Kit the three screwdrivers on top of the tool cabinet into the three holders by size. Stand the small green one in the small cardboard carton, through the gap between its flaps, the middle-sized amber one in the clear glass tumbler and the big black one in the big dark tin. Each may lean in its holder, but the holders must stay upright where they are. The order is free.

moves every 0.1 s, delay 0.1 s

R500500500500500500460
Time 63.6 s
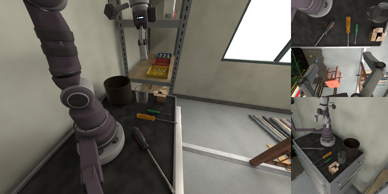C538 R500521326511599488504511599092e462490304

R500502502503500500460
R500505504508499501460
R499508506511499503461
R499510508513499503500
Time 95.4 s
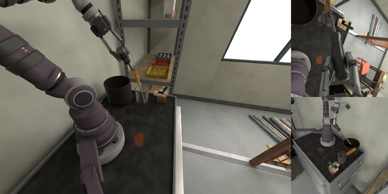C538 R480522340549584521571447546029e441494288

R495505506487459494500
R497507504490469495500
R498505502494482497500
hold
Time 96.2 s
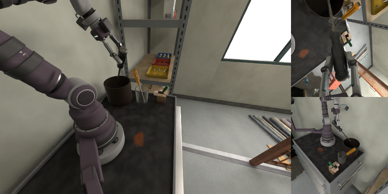C538 R478524342542585531533454582029e443495284

R490535516
R488543519501500500500
R487549521
R486549521
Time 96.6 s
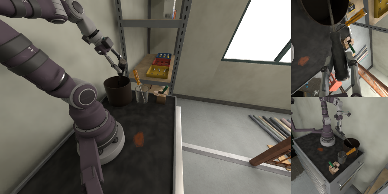C538 R475538348543585531533453582029e446494286

R487545520
R488539517
R491530514
R493523510
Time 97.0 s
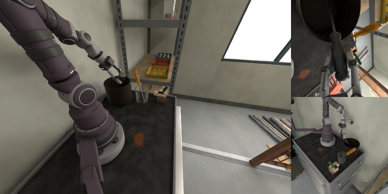C538 R470554355543585531533453582029e451490298

R495515507
R497510505
R498505503
hold
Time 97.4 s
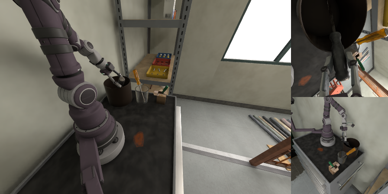C538 R469559357543585532533453582029e456490308

hold
hold
R500501500499500500522
hold
hold
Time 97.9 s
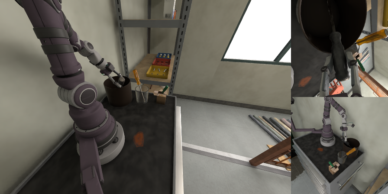C538 R469559357542585532534453582030e456490308

hold
hold
hold
R499496498
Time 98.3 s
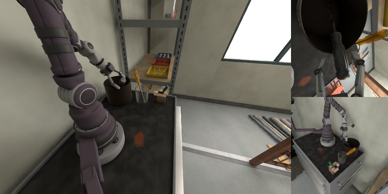C538 R469559357542585531534453582051e456490308

R497489495
R494480491
R491471487
R490466485500499500519
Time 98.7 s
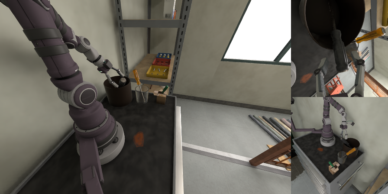C538 R467555355543585531534453582051e454489303

R489463484500498500500e489507464
R490465488
R492471494500501500500
R495480499
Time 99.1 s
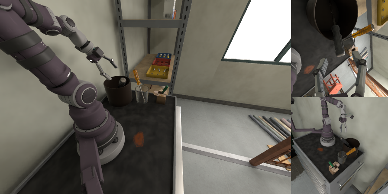C538 R463542350542585532532453582059e449491290

hold
hold
R500499500
hold
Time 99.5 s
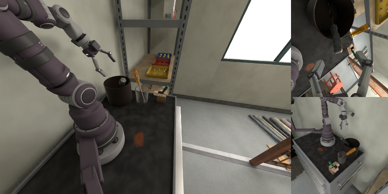C538 R463538350543585532533453582070e448492290

hold
hold
hold
hold
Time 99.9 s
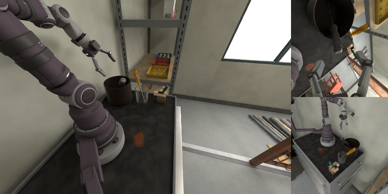C538 R463538350543585532533453582070e448492289

hold
hold
hold
hold
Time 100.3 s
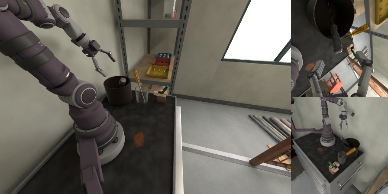C538 R463538350543585532533453582070e448492289

done
